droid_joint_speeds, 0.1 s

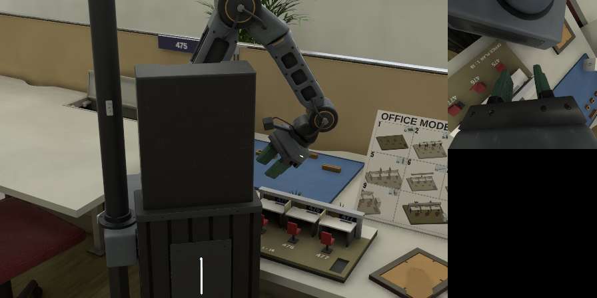R joints 93 17 131 6 73 -31, 66 -211 186, 14 65 -75, 89 25 39, 40. Torso joints 489. Base. Camera -1267 136 812, 91 -16 -39, -17 -99 0

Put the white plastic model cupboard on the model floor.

[-0.52, -0.18, 0.26, -0.06, -0.33, -0.69, 0.58, 0.000, 0.000, 0.000, 0.00]
